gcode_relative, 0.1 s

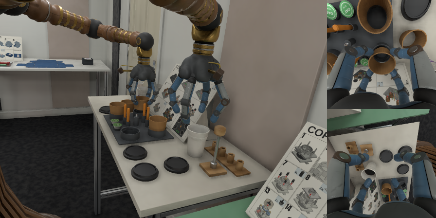R 617 -383 208, 1 0 -100, -60 80 -1, 101, tips 0 -60 179, 60 0 178, 0 60 179, -60 0 178. L 619 105 97, 0 0 -100, -60 80 0, 73, tips 0 47 179, 45 0 179, 0 -46 179, -47 1 178. Base. Camera 222 -972 453, 41 85 -33, 91 -41 9

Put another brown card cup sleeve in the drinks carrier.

T2 G91 G1 X-0.4 Y0.5 Z-3.6 A0.0 B0.0 C0.0 S57.6
T2 M100 (index) 1.6 0.0 0.0
